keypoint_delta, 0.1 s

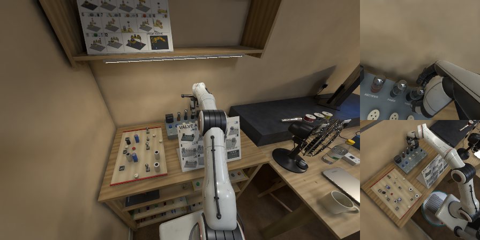R 116 590 904, 1 100 -1, 4 1 100, 54, tips 21 29 177, 34 104 178, 8 104 178, -14 57 93, -31 56 83. Base. Camera 1545, 0 61 79, 100 0 0

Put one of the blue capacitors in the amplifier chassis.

R500485500500500505500500496t500500500i500500500m501501500r500500501l500500502 B500500500
